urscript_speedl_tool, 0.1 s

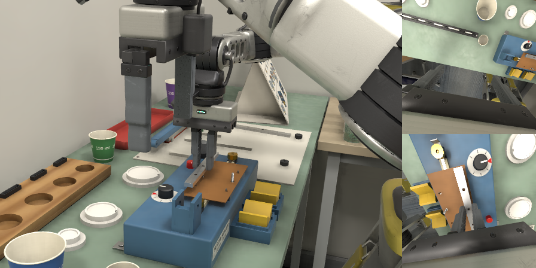R 18 339 837, 0 100 0, -95 0 31, 15. L -34 149 477, 0 100 0, 31 0 95, 110. Base. Camera 1261, 1 32 95, 100 -4 0

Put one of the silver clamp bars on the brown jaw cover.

speedl(in_tool([0.000, -0.002, 0.014, 0.00, 0.00, 0.00]), a=5) # right
rq_move(254) # right
speedl(in_tool([0.000, 0.000, 0.000, 0.00, 0.00, 0.00]), a=5) # left
rq_move(0) # left
set_base([0.000, 0.000, 0.00])
